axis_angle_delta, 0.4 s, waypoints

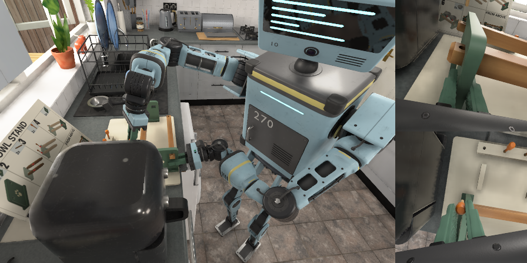R 555 -268 200, 26 -2 -97, -12 -99 -1, 15. L 432 -211 54, 85 -48 -21, -49 -87 -1, 14. Base. Camera 724 281 708, -50 -57 -65, -78 62 5

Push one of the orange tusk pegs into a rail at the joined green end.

right position: -1.8 1.3 -1.5; rotation: 0.12 0.17 0.98 2.1; gripper: 0.0
left position: 0.0 0.0 0.0; rotation: -0.91 0.27 -0.32 0.3; gripper: 0.0
base: 0.0 0.0 0.0
